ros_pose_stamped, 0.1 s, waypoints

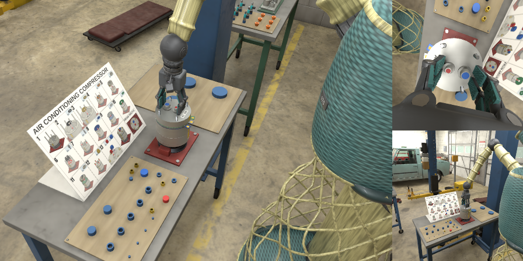R 637 -195 193, 1 1 -100, 94 -34 1, 64. Camera 567 762 991, -2 -72 -69, -100 -4 7
pose: {position: {x: 0.6367, y: -0.1954, z: 0.1930}, orientation: {x: -0.819, y: -0.574, z: -0.008, w: 0.000}}
gripper: {position: 0.0636}

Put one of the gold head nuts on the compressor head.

pose: {position: {x: 0.6368, y: -0.1951, z: 0.2080}, orientation: {x: -0.818, y: -0.575, z: -0.009, w: 0.000}}
